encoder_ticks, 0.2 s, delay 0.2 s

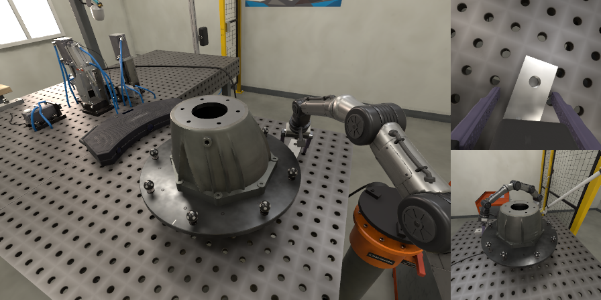R joints 10 51 14 50 -9 47 26, 661 -142 19, 29 -17 -94, -50 -86 0, 80. Camera 50 322 568, 77 -23 -60, -31 -95 -4
2159,2631,2202,2615,1942,2583,2340,80

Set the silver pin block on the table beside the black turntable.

2159,2630,2202,2615,1943,2584,2340,12
